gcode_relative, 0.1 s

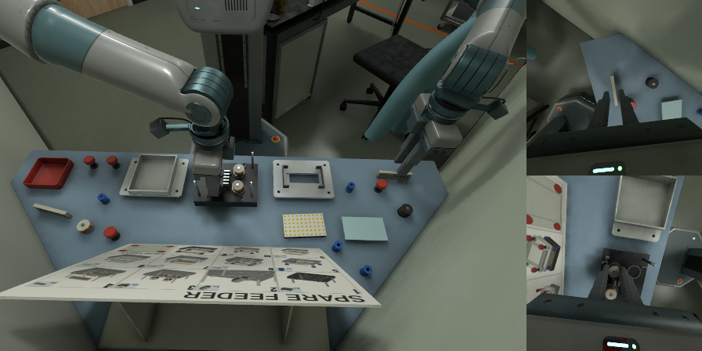R 593 13 48, -1 -9 -100, -100 0 1, 26. L 527 472 60, 0 0 -100, 100 -5 0, 22. Base. Camera 921 121 578, -56 1 -83, -1 100 2

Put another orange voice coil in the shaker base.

T1 G91 G1 X0.0 Y0.0 Z0.0 A0.0 B0.0 C0.0 S0.0
